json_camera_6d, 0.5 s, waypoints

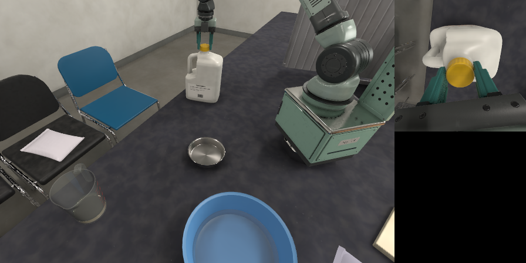R 36 -415 973, 0 73 69, 99 8 -7, 47. Camera 651, 0 -73 -69
{"arm": {"position": [0.036, -0.415, 0.973], "rotation": [0.105, -0.681, 0.724, 0.994, 0.076, -0.073], "gripper": 0.047}}

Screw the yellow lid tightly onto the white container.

{"arm": {"position": [0.040, -0.411, 0.974], "rotation": [0.108, -0.684, 0.721, 0.994, 0.073, -0.079], "gripper": 0.037}}
